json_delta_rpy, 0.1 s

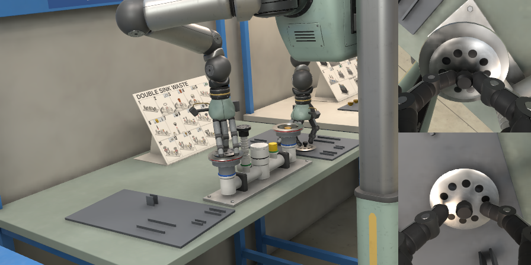R 374 -377 42, 0 0 -100, 36 93 0, 32, tips 0 -26 145, 23 97 134, 0 24 146, -23 103 129. L 337 142 171, 0 0 -100, 73 -68 0, 12, tips 0 16 144, 23 -88 141, 0 -14 145, -23 -77 145. Base. Camera -706 1397 641, 65 -72 -25, -75 -65 -9

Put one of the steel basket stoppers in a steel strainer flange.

{"left": {"position": {"x": 0.2, "y": 0.8, "z": -2.3}, "grip": 0.00}}
